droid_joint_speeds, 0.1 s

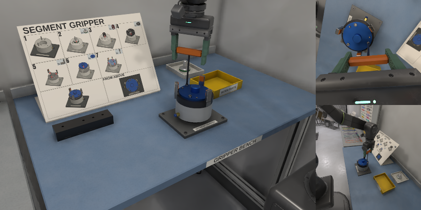R joints -21 25 84 0 71 -99, 513 107 195, 0 0 -100, 86 50 0, 79. Torso joints 438. Base. Camera -38 579 459, 72 -48 -51, -55 -84 1

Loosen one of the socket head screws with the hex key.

[0.00, 0.00, 0.00, 0.00, -0.03, -1.87, 0.37, 0.000, 0.000, 0.000, 0.00]
